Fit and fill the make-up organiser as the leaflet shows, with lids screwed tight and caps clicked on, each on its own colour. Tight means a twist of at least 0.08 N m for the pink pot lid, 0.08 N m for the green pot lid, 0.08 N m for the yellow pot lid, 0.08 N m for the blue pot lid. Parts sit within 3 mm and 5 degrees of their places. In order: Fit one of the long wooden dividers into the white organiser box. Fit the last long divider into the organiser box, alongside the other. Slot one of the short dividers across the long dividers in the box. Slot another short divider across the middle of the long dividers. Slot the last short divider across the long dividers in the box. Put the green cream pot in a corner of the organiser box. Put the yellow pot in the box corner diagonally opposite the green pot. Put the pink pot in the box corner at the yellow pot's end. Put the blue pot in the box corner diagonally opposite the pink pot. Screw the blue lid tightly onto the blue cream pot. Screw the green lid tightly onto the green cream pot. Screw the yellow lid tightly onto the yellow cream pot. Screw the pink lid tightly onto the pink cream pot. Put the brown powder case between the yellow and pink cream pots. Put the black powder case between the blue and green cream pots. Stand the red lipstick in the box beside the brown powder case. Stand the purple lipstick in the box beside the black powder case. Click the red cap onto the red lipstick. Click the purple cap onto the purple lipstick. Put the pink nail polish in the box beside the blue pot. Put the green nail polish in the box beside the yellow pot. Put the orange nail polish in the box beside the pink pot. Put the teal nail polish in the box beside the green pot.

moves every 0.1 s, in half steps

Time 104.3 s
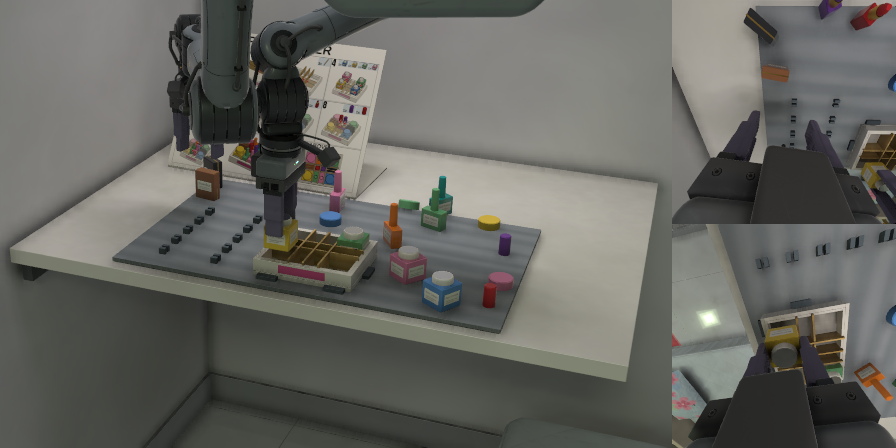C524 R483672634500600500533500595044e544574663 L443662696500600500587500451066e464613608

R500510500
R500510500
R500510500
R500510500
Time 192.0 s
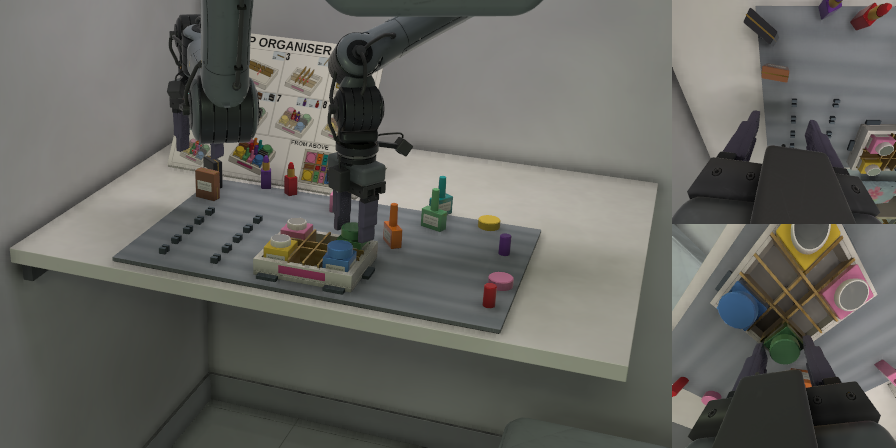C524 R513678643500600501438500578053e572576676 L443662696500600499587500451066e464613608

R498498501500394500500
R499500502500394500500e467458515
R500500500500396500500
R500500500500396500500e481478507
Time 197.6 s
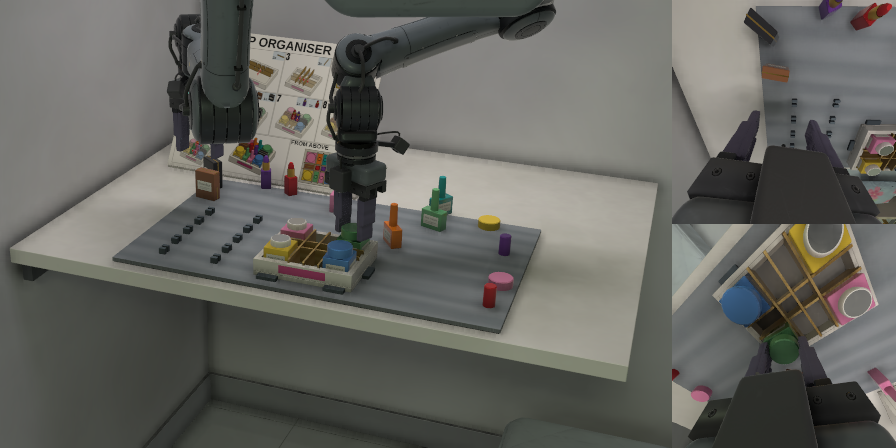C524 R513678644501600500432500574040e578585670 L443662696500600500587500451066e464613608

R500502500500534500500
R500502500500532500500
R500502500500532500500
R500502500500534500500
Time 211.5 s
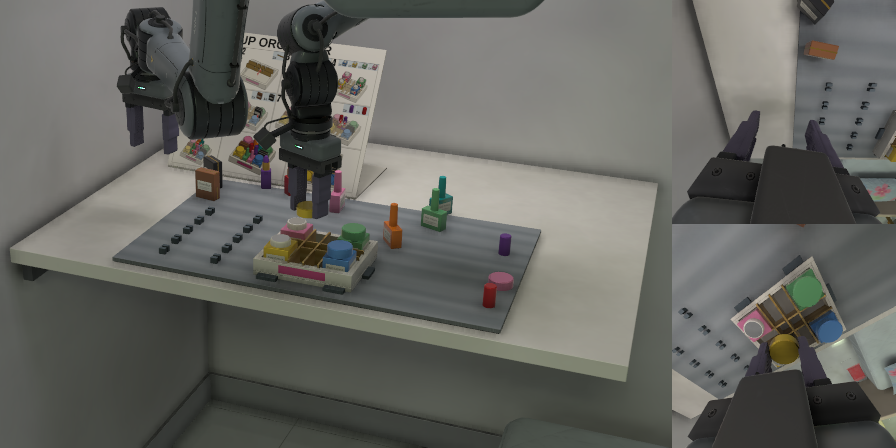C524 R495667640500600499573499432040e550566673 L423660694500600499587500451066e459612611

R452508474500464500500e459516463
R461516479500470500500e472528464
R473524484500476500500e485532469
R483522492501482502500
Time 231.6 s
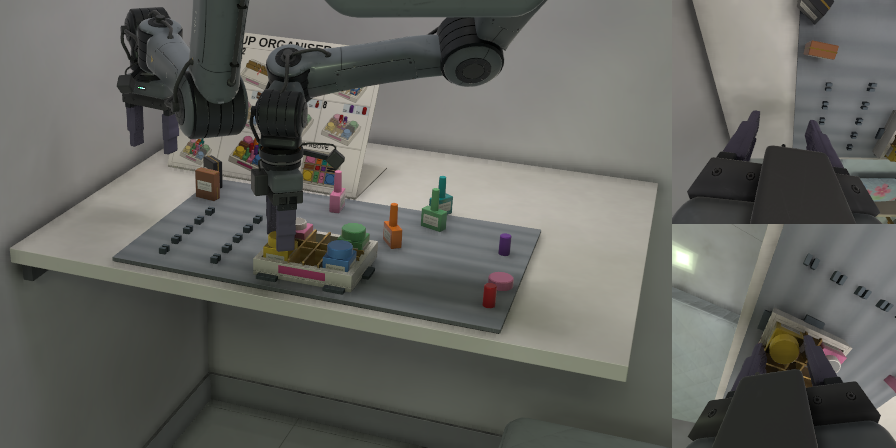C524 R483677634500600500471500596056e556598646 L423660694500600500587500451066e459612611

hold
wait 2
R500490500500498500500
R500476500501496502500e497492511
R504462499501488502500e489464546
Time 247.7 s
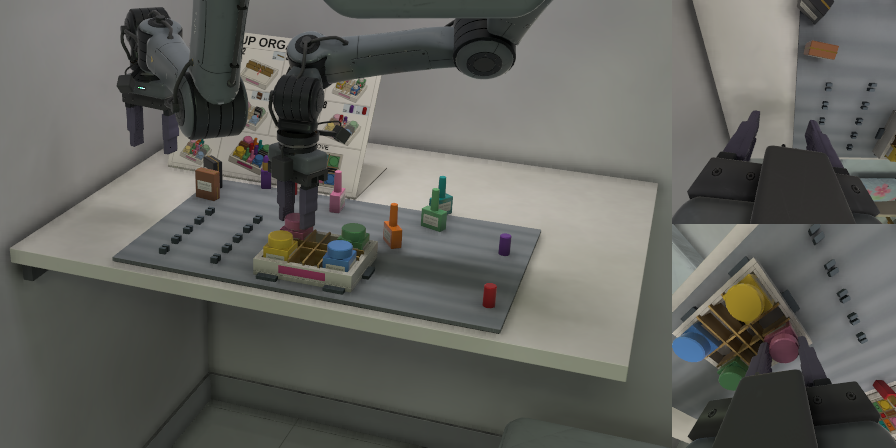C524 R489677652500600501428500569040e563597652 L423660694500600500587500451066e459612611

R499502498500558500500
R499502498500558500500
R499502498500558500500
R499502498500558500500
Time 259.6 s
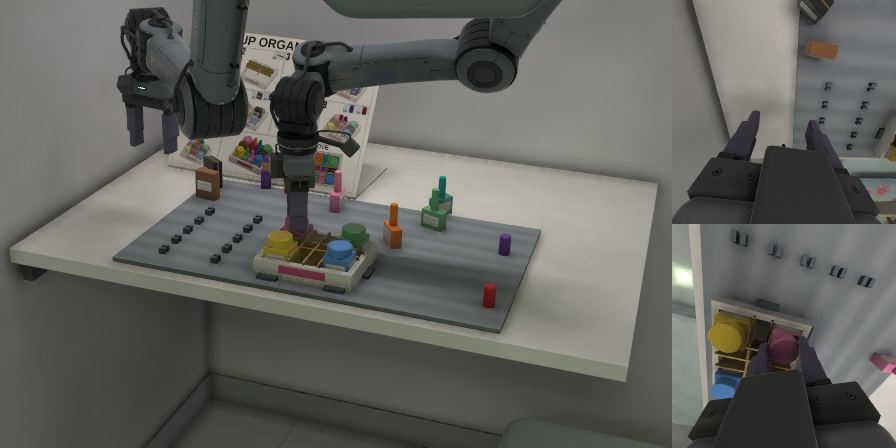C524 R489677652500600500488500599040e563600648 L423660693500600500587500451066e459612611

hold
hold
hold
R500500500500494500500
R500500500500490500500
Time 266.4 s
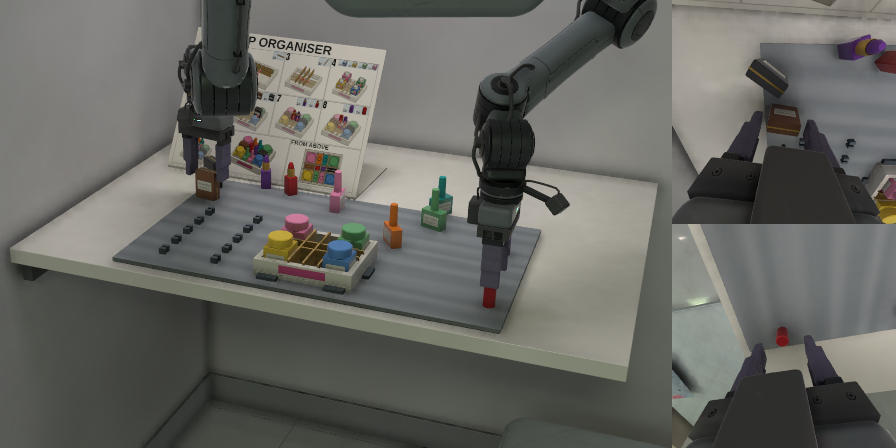C524 R567678608501600500532499595056e617586665 L445679710500600499588500452060e462608623

L500500500500500500460
L500500500500500500460
L500500500500500500490
L500500500500500500490
L500500500500500500490
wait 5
Le491502498
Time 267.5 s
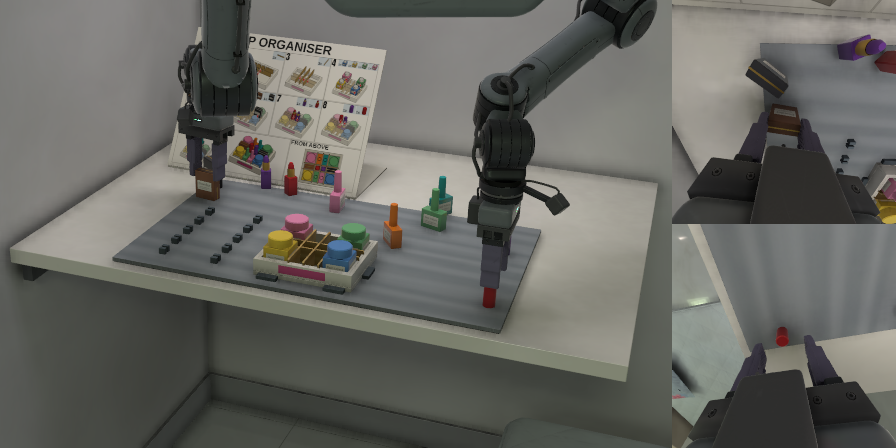C524 R567678608501600500532499595056e617586665 L445679711500600499588500452043e462608623

hold
Le484500500
Le478498502
Le479496506
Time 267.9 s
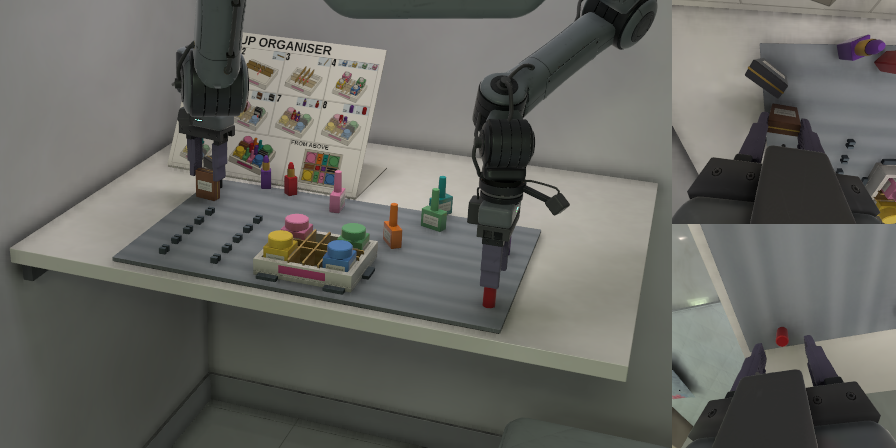C524 R567678608501600500532500595056e618586665 L445679710500600499588500452043e459608623

Le481492507
Le480490510
Le478490512
Le475490515
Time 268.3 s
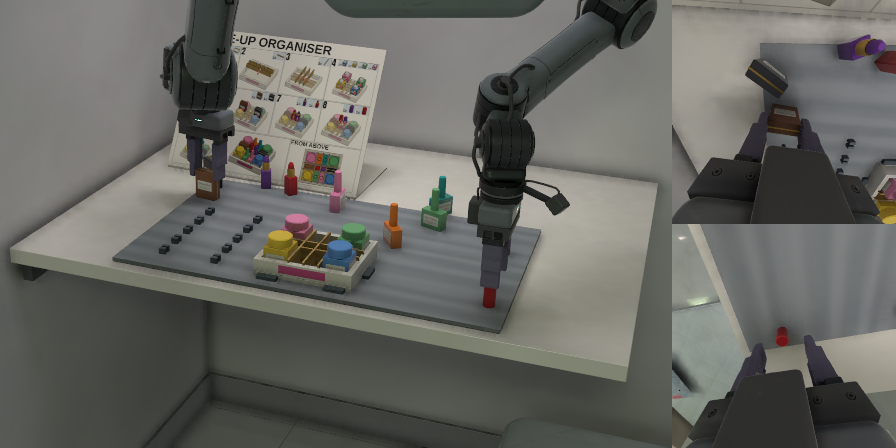C524 R567678608501600500532499595056e618586665 L445679710500600499588500452043e454606625

Le473488515
Le474484517
Le472482518
Le468480519
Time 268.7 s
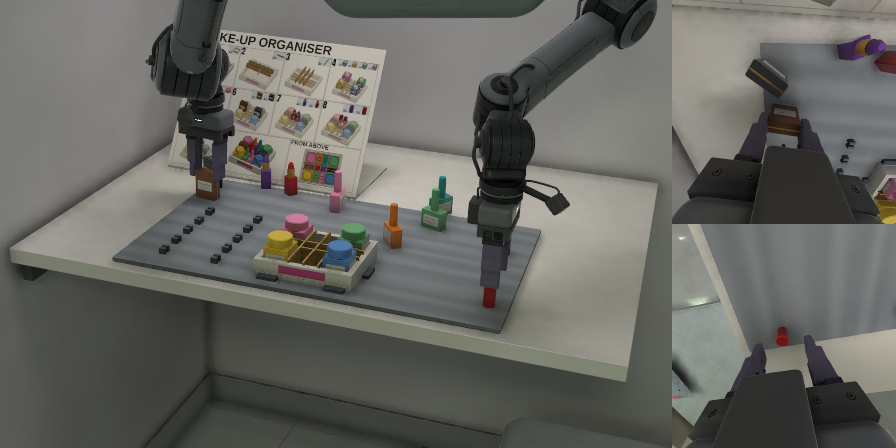C524 R567678608501600500532499595056e618586665 L445679710500600499588500452043e448603629

Le468478521
Le468476521
Le468476521
Le470474520
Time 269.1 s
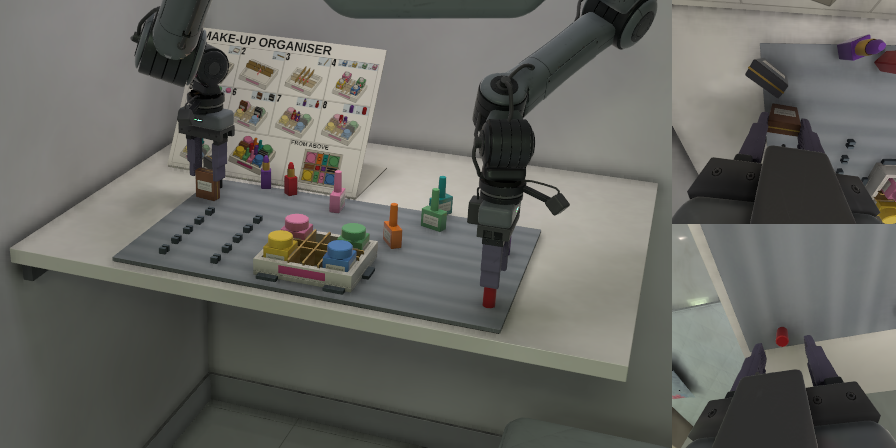C524 R567678608501600500532499595056e618586665 L445679710500600499588500452043e441598633

Le470472520
Le472472520
Le474472519
Le476474519
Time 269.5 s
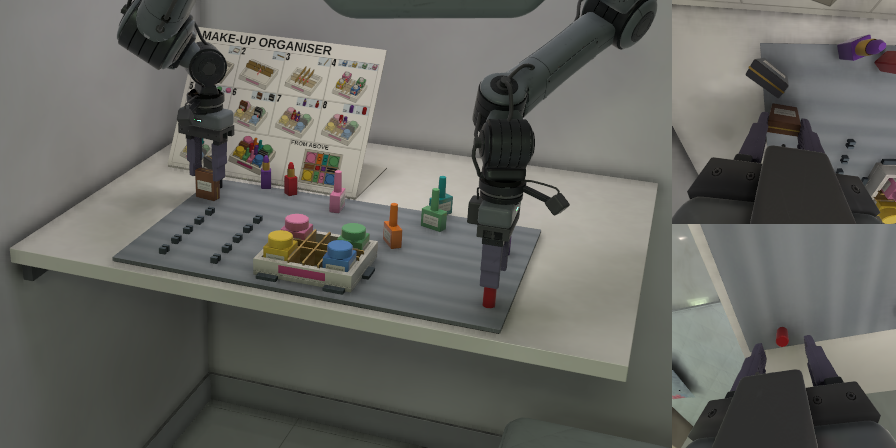C524 R567678608501600500532499595056e618586665 L445679710500600499588500452043e435592638

L500492500
L500482500
L500468500e488488501
L498452499
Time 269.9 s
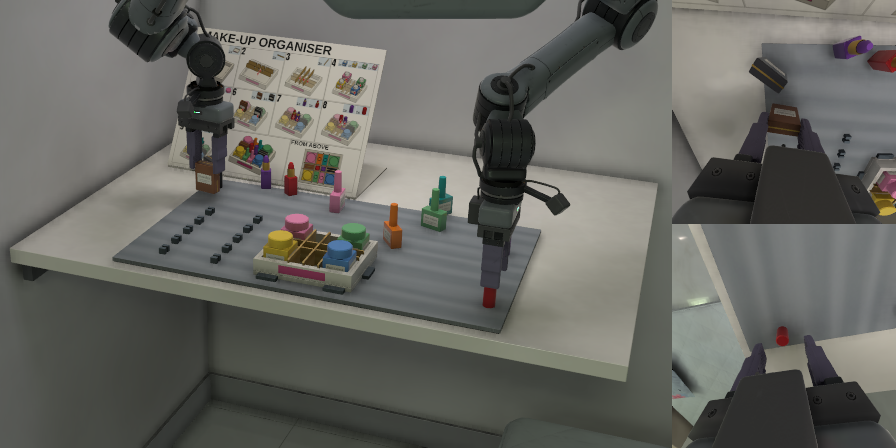C524 R567678608501600500532500595056e618586665 L445674710500600500588500452043e432589639

L498442501
L502442501500500500500e470468512
L508442498e445438521
L514446474500498500500e433430512
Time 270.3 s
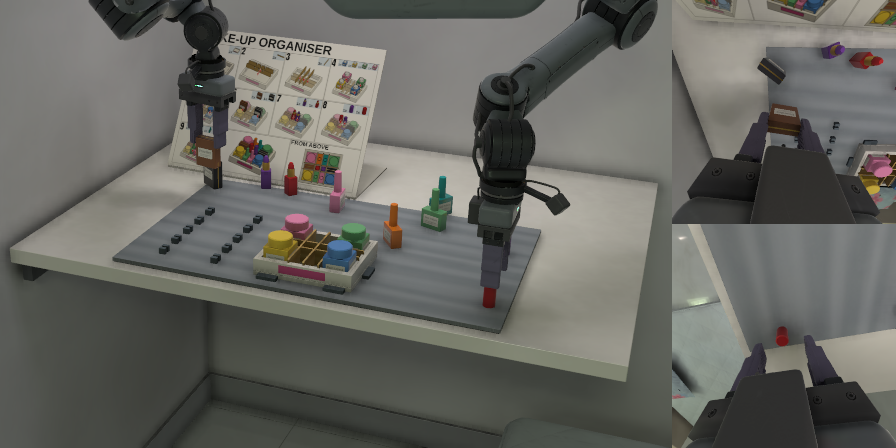C524 R567678608501600500532499595056e618586665 L445661710499600501588501452043e425582641

L525458448498496499500e438442494
R501500498 L537480430498496499500e454468483
L543494429498496499500e465484478
L545500428498494499500e470488481
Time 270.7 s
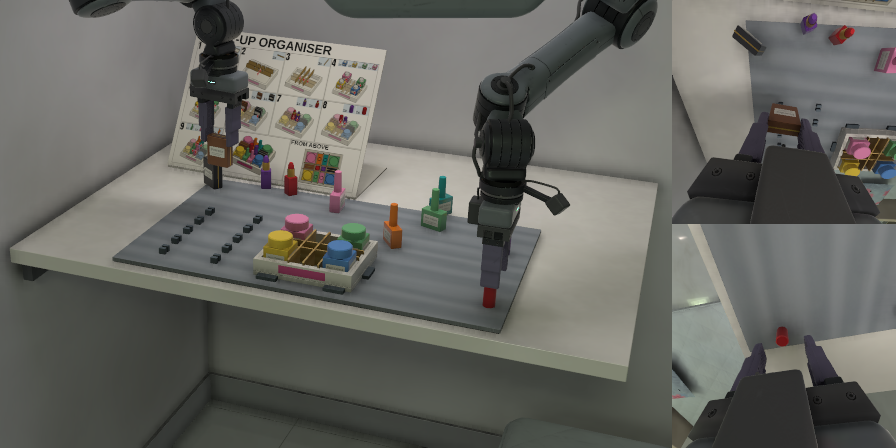C524 R567678608501600500532500595056e618586665 L454657695500600500589500455043e414574638

L546500430499494498500e474482486
L545500428499496498500e479480489
L545498426499496498500e482480494
L545498428500496500500e488480501
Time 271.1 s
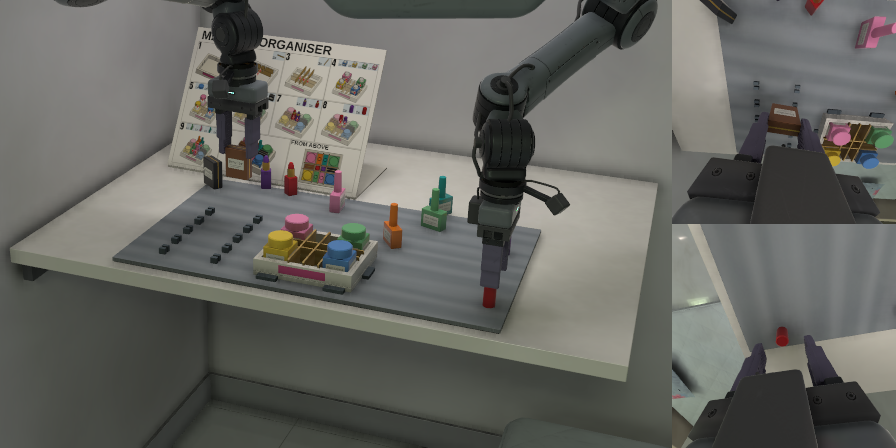C524 R567678608501600500532500595056e618586665 L462657681500600500591500458043e409570635

L543500429498496501500e493482506
L546500430499494498500e499482511
L544500430499494498500e502482514
L543500429500496500500e508484521
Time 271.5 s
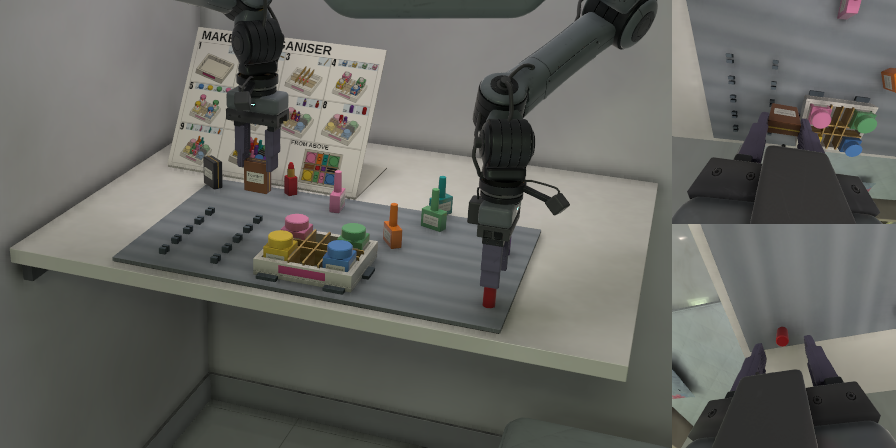C524 R567678608501600500532500595056e618586665 L472657665500600500592500462043e408566637

L544500430500496500500e515486527
L544500430498496501500e520488530
L542500433498494501500e523500525
L539506438
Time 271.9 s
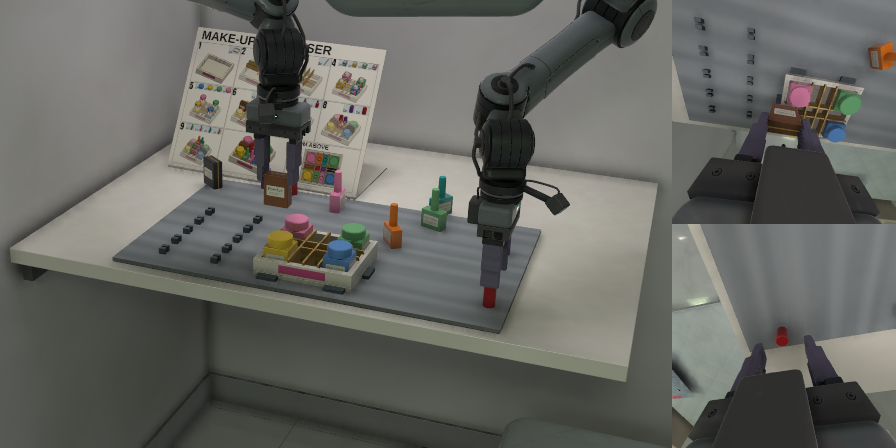C524 R567678608501600500532499595056e618585665 L481657650500600500594500465043e412564643

L531516446499498498500e525516516
L518528468499498498500e519504518
L506534490
L502528499500500500500
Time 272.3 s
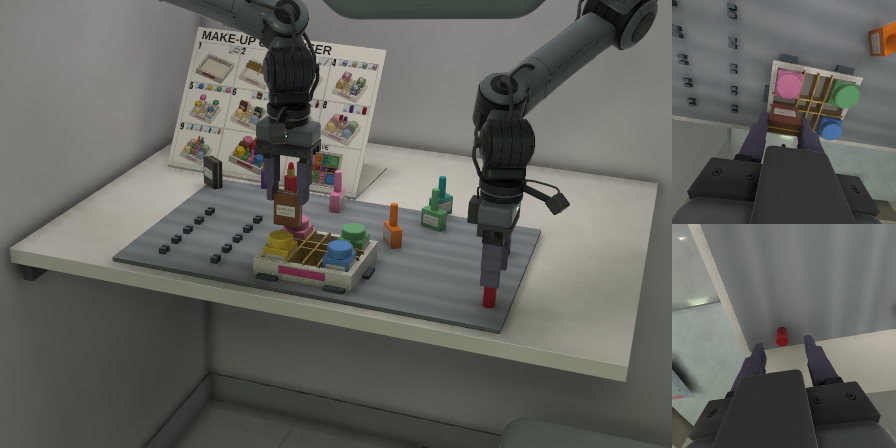C524 R567678608501600500532499595056e618586665 L486663643500600499594500467043e416567646

L500518500
L500508500
hold
hold
hold
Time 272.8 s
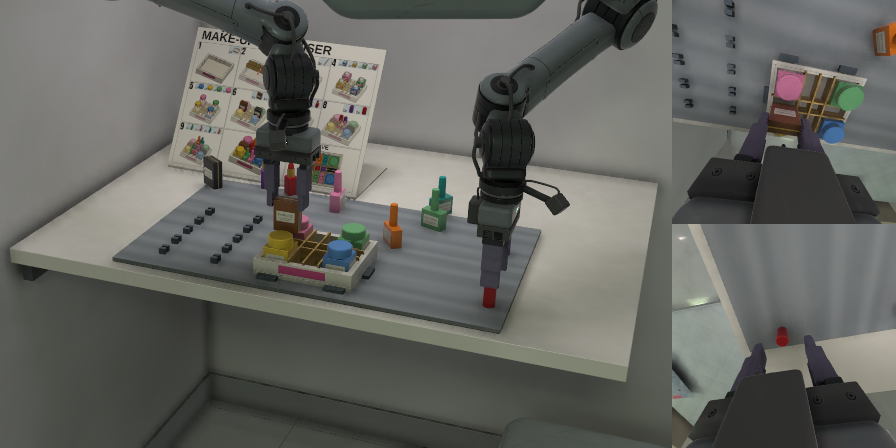C524 R567678608501600500532500595056e618586665 L486665643500600500594500467043e417568645

hold
L501500502
L501502502
L501506502
L500508500500498500500
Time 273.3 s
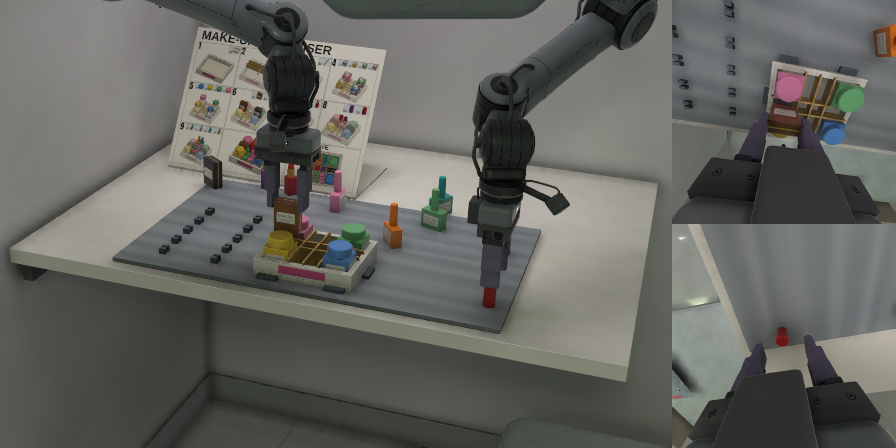C524 R567678608501600500532499595056e618586665 L486666643500600499594500467043e417569645

L500510500
L500510500
L501510502
L499512502
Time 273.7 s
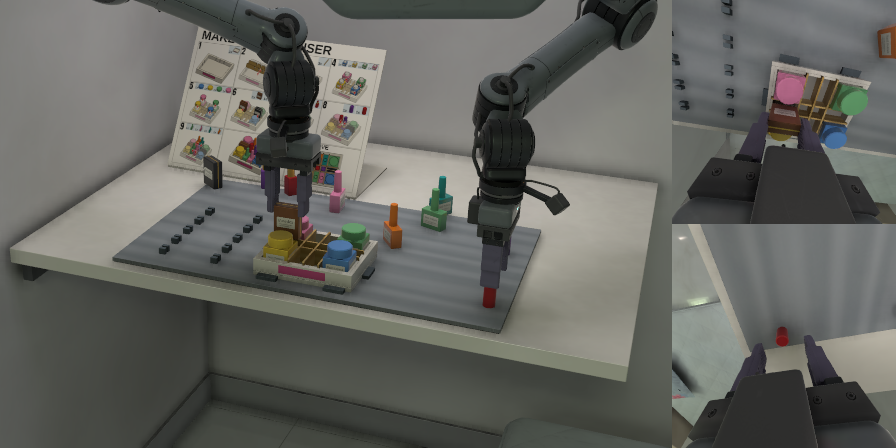C524 R567678608501600500532499595056e618586665 L486668643500600499595500468043e417570644

L498512501
L500510500
L500510500
L500512500
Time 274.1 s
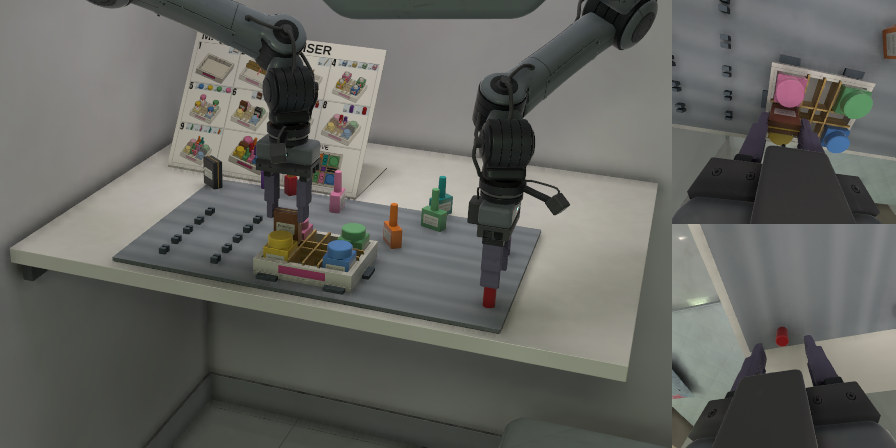C524 R567678608501600500532499595056e618586665 L486671643500600500595500468043e417571644

L500512500
L500510500
L500510500
L500510500
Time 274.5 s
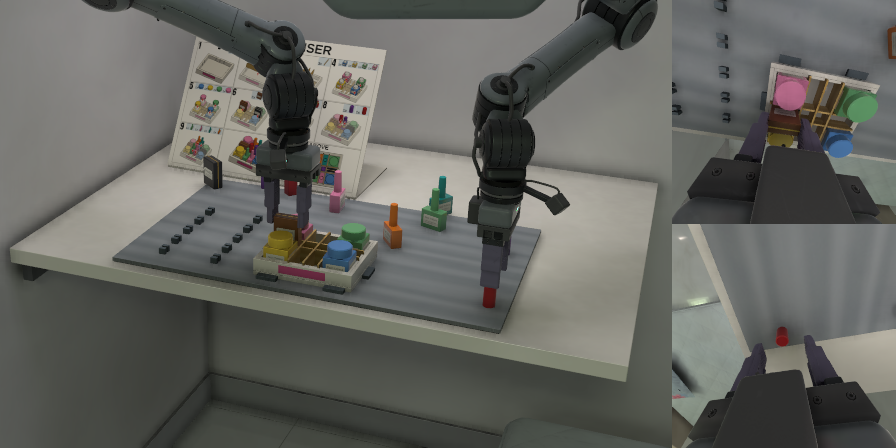C524 R567678608501600500532499595056e618586665 L486673643500600500595500468043e418572643

L500512500
L500512500
L500510500
L500510500
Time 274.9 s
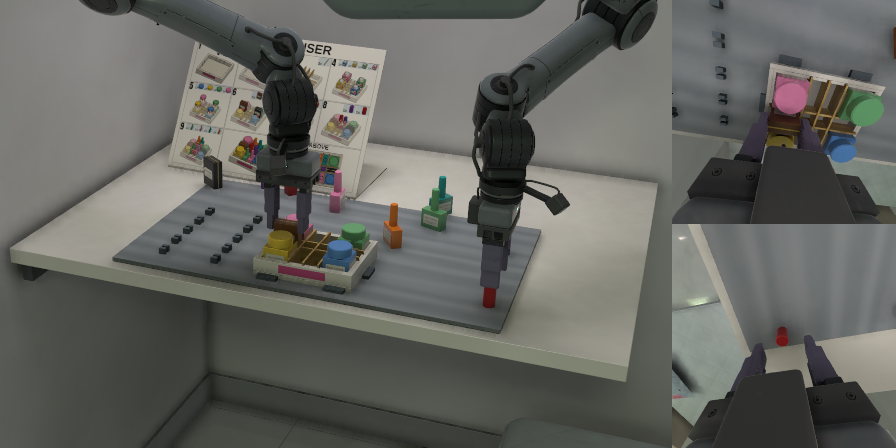C524 R567678608501600500532499595056e618586665 L486675643500600500595500468043e418573643

L500510500
L500510500e503498503
L500508500
L501506502
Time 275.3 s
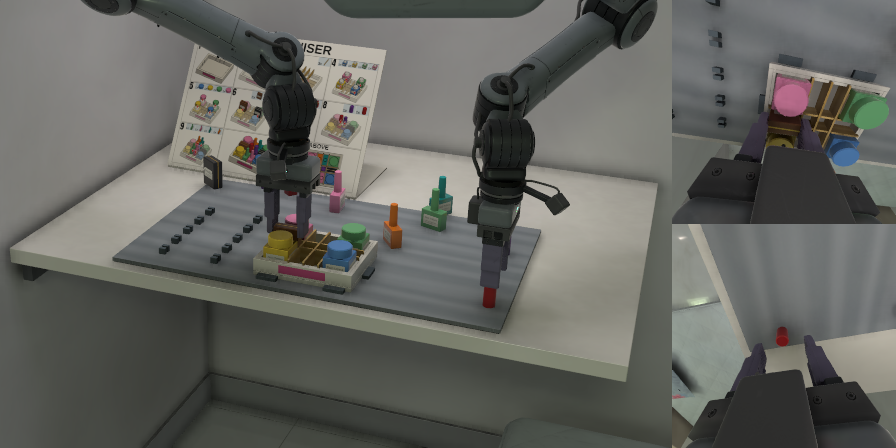C524 R567678608501600500532499595056e618586665 L486677643500600499595500468043e419573643

L500500500
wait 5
L500500500500500500517
hold
hold
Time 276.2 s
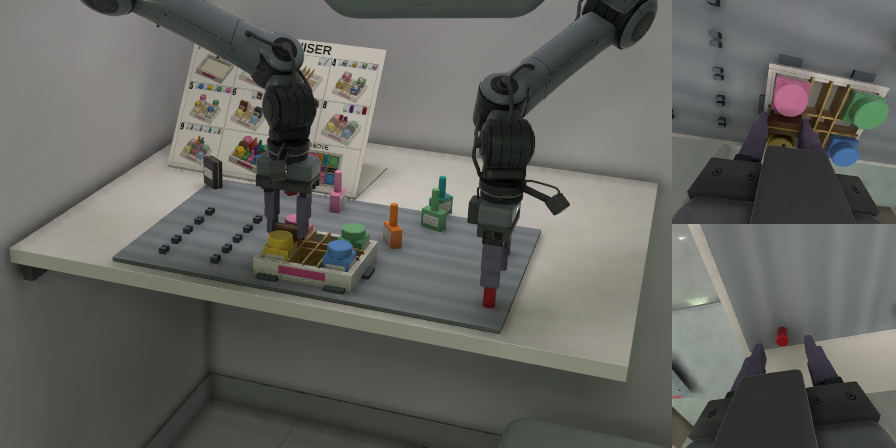C524 R567678608501600500532499595056e618586665 L486677643500600500595500468043e418573643

hold
hold
hold
hold
hold
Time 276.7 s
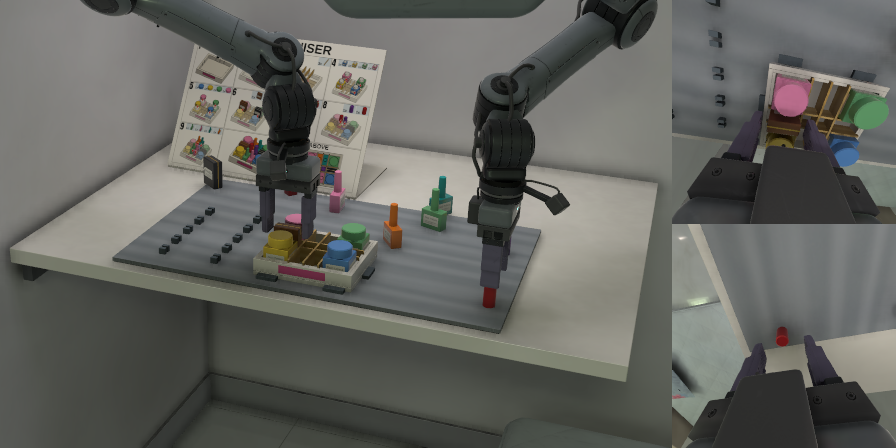C524 R567678608501600500532499595056e618586665 L486677643500600500595500468060e418573643

L500490500
L499478502
L496462507500502500500
L492452517500504500500
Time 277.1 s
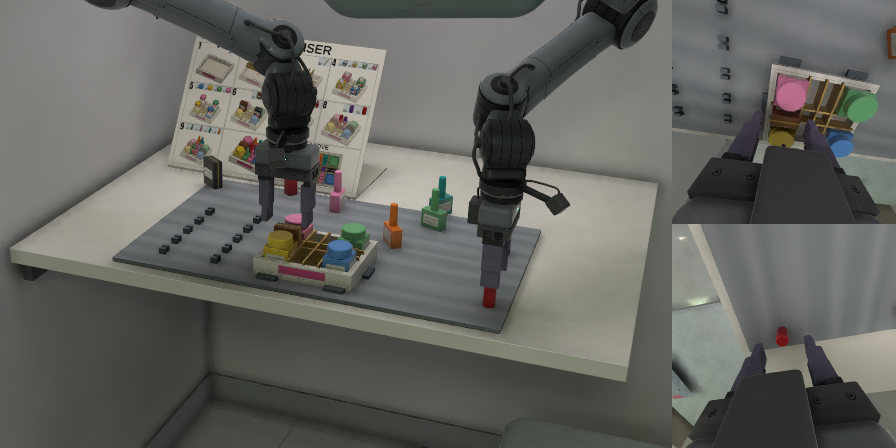C524 R567678608501600500532500595056e618586665 L485671644501600500594499467060e417571643

L478462541500508500500
L465478563500512500500
L458488575500514500500
L458494577500516500500e490468511
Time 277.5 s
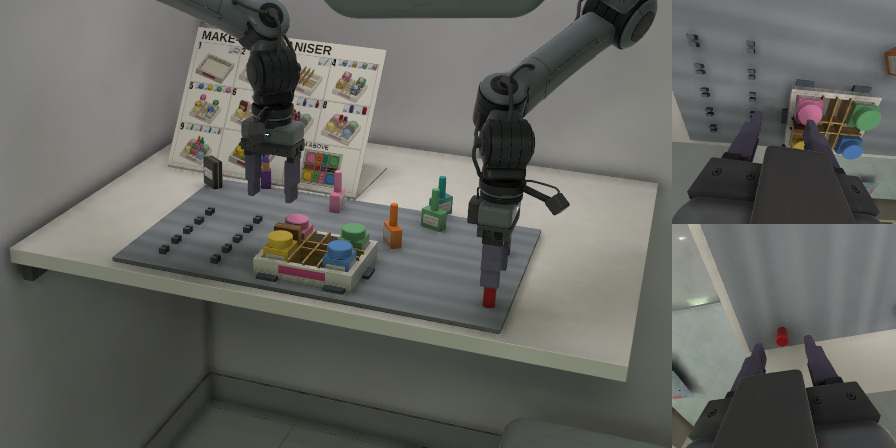C524 R567678608501600500532499595056e618586665 L478666658500600500591499458060e413564644

L463498578500516500500
L463500580500516500500
L461500581500518500500
L462498583501518502500
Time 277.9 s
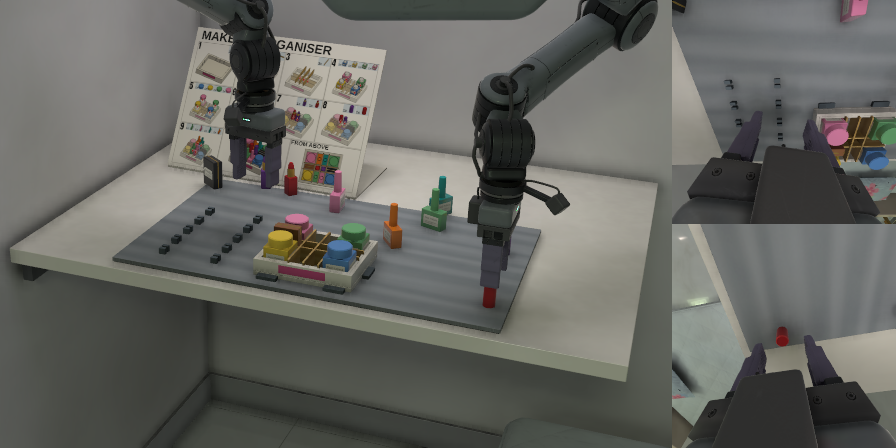C524 R567678608501600500532499595056e618587665 L469666676500600499584499446060e413559646

L461500581501518502500e513480519
L461502581500518500500
L461502581502518499500
L461500579502518499500
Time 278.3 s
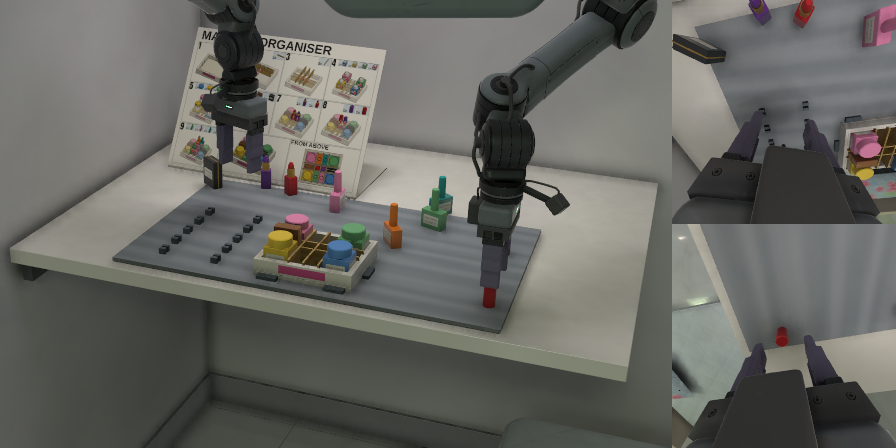C524 R567678608501600500532499595056e618586665 L462667691500600499577500436060e416556651

L463500578500516500500
L463500580500516500500
L463502580501518502500e542492532
L463502578501518502500
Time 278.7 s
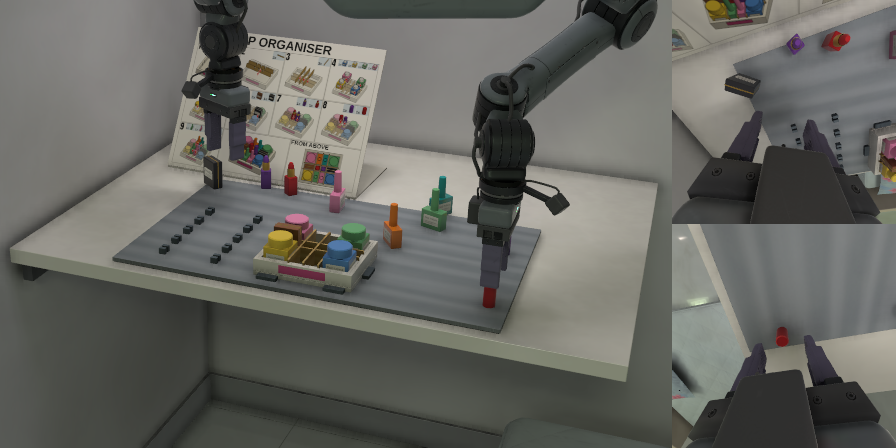C524 R567678608501600500532499595056e618586665 L454667709500600499568499427060e423555657

L463500578502518499500
L464504574500516500500
L473514555501512502500
L486526533502506501500
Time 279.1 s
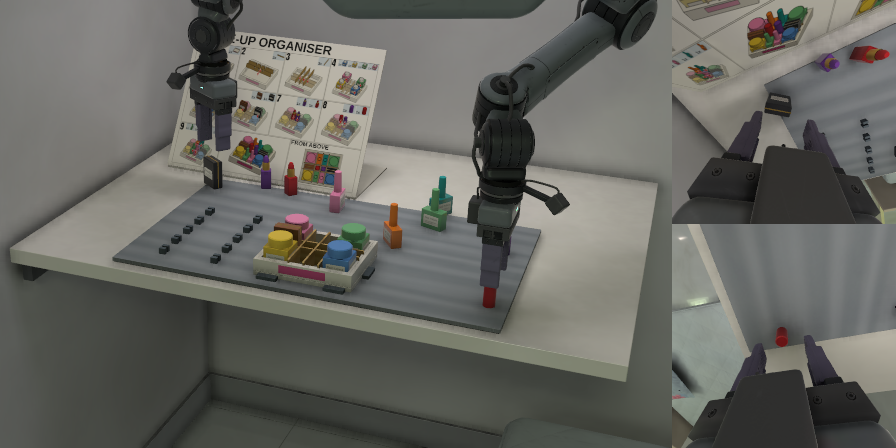C524 R567678608501600500532499595056e618586665 L446668724500600499559499419060e437557663

L491528515
L495520505
L501510502500502500500
L500504500
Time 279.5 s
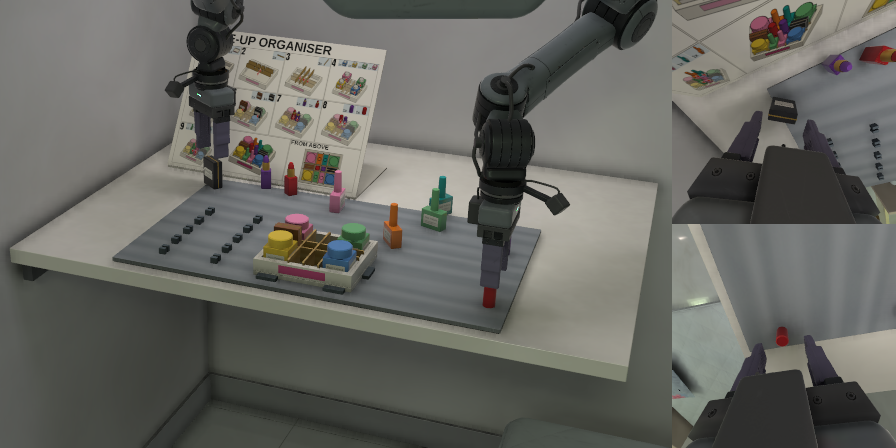C524 R567678608501600500532499595056e618586665 L445672726500600500557500418060e443561664

hold
hold
L500500500
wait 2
L500504500
L501508502
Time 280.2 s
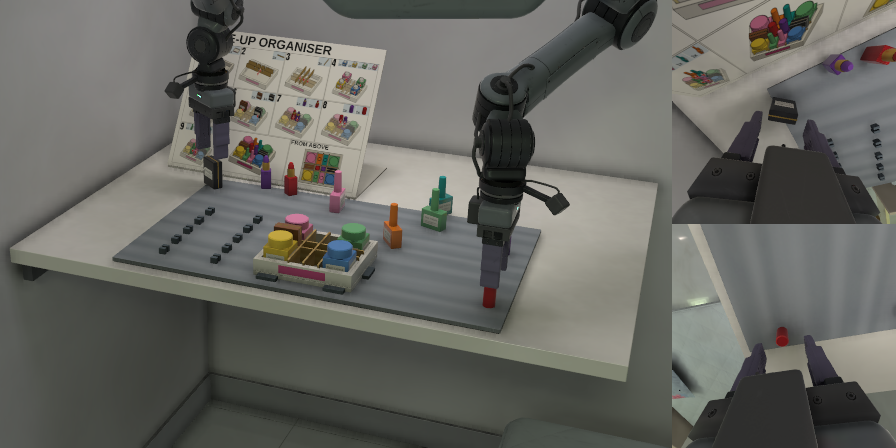C524 R567678608501600500532499595056e618586665 L445673726500600500557500418060e443562664

L501512502
L501512502
L499512502
L501510502
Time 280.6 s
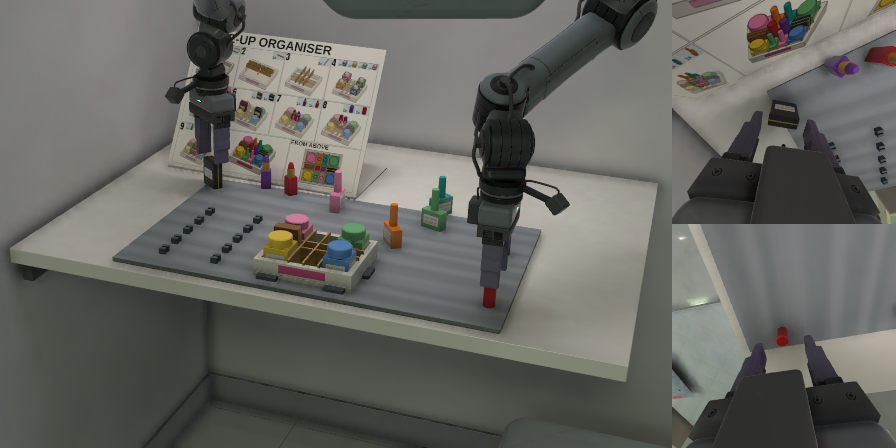C524 R567678608501600500532499595056e618586665 L445676727500600500557500418060e447564664

L501510502
L500512500
L500512500
L500510500
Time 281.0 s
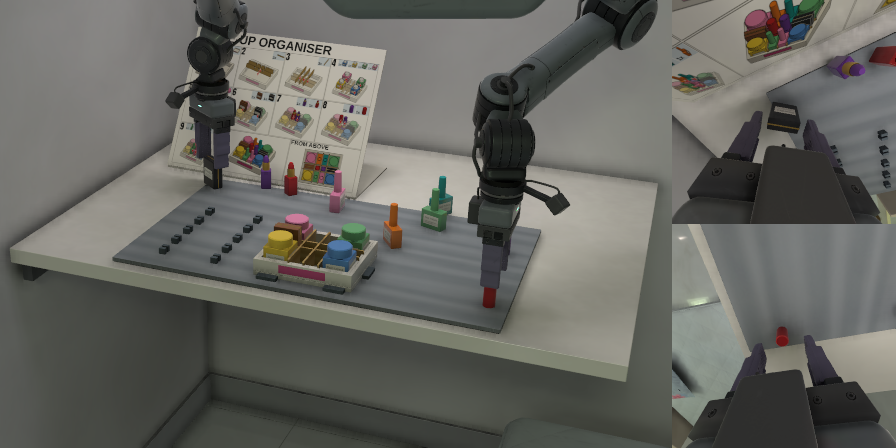C524 R567678608501600500532499595056e618586665 L445678726500600500557500418060e451567664

L501508502
L500508500
hold
hold
